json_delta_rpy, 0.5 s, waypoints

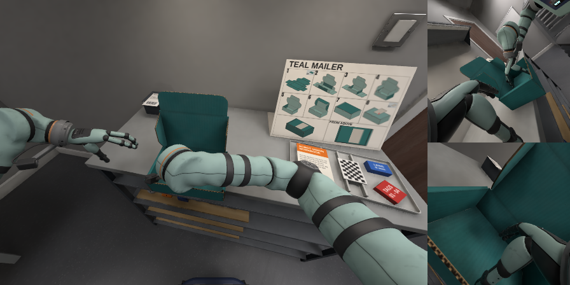R 466 69 864, 0 0 -100, 100 -8 0, 81, tips 13 -11 103, 17 89 104, 4 90 105. L 486 280 944, 10 -37 -93, -25 89 -38, 81, tips 13 10 103, 18 -90 104, 3 -90 105. Base. Head 0 31. Camera 210 2 1269, 70 0 -71, 0 -100 0

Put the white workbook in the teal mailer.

{"right": {"position": {"x": 14.8, "y": -3.0, "z": -0.3}, "rotation": {"roll": -0.1, "pitch": 0.1, "yaw": -0.5}, "thumb": {"thumb_x": 0.5, "thumb_y": 0.2, "thumb_z": 0.2}, "index": {"index_x": 0.0, "index_y": 0.2, "index_z": -0.1}, "middle": {"middle_x": 0.1, "middle_y": 0.0, "middle_z": 0.0}}, "left": {"position": {"x": 0.1, "y": 0.0, "z": -0.3}, "thumb": {"thumb_x": -0.1, "thumb_y": -0.2, "thumb_z": 0.2}, "index": {"index_x": -0.1, "index_y": 0.1, "index_z": 0.4}, "middle": {"middle_x": -0.1, "middle_y": 0.2, "middle_z": 0.0}}, "base": {"forward": 0.2, "left": 0.0, "turn_left": 0.0}, "head": {"pan": -0.1, "tilt": 0.0}}
